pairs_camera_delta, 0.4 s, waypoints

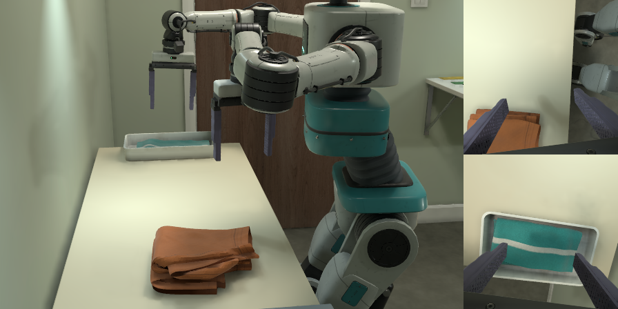R -188 -155 1857, -6 95 30, -99 -1 -14, 110. L 25 -6 1340, -2 93 38, 95 -9 28, 109. Base. Camera 1344, 0 -95 -30

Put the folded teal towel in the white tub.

done
